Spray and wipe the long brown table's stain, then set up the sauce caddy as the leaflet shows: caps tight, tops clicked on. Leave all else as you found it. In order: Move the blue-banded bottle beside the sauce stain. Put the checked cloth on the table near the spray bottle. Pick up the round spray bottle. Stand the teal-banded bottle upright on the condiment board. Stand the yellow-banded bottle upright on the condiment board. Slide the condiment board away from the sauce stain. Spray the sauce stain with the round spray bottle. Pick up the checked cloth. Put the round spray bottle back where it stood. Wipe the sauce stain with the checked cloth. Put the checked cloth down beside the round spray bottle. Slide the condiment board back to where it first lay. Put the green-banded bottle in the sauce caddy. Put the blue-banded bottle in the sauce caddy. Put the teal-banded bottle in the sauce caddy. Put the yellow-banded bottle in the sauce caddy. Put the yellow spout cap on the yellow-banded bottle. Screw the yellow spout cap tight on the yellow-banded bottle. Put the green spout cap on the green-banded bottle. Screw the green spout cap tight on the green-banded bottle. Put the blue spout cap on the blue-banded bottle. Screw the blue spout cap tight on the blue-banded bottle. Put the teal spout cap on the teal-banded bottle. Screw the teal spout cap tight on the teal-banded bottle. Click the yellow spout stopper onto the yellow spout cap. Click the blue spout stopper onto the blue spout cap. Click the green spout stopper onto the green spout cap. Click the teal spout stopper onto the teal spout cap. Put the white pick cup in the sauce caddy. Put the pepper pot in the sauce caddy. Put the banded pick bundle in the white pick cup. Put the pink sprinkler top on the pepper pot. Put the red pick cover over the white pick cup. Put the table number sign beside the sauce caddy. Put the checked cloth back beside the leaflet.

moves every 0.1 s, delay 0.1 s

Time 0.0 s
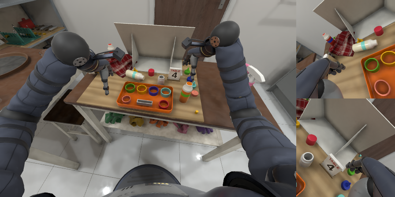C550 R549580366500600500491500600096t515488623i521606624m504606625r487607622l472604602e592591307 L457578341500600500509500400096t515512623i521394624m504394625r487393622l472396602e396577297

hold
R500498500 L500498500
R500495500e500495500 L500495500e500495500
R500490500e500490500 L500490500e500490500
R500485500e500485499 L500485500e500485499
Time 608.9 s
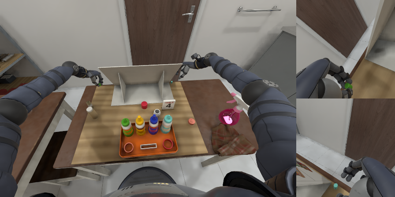C550 R553622409454588486471500596034t515523624i524571625m506571626r490540566l478539560e594568315 L412629392500600500462500408004t515463624i524442625m506445625r490458556l478458551e388569293

L504484448499507499500
L505483447499507500500
L505483447499507500500
L504484447499507499500e477485460
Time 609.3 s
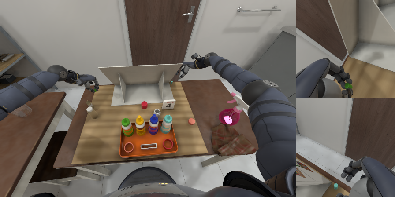C550 R553622409454588486471500596034t515523624i524571625m506571626r490540566l478539560e594568315 L414622371499600501453500412004t515463624i524442625m506445625r490458556l478458551e373566276

L505484448499508499500
L510483450499510499500
L517482452499513500500
L527482457499518500500
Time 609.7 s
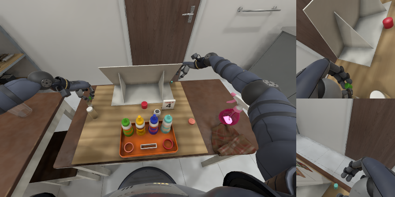C550 R553622409454588486471500596034t515523624i524571625m506571626r490540566l478539560e594568315 L417615349500600501443501418004t516463624i524442625m506445625r490458556l478458551e365560260

L535482464499521499500
R500500500 L542483470499524499500
L545484475499526500500
L547484477499527500500
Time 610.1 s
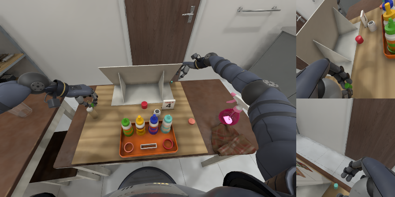C550 R553622409454588486471500596034t515523624i524571625m506571626r490540566l478539560e594568315 L431608333500600501422500438004t516463624i524442625m506445625r490458556l478458551e364558256

L548484477499526499500e509500527
L548484476500526499500e512500530
L547485476500526500500e515500534
L546485477499526500500e518500537
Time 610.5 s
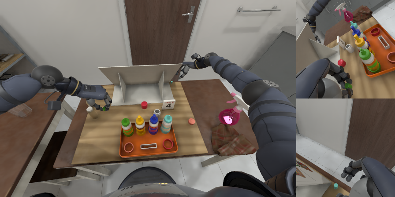C550 R553622408454588486471500596034t515523624i524571625m506571626r490540566l478539560e595568315 L451601322500600500404500472004t516463624i524442625m506445625r490458556l478458551e367559267

L544486478499524500500
L538494482500520500500
L528503486500515499500
L515505492499509499500
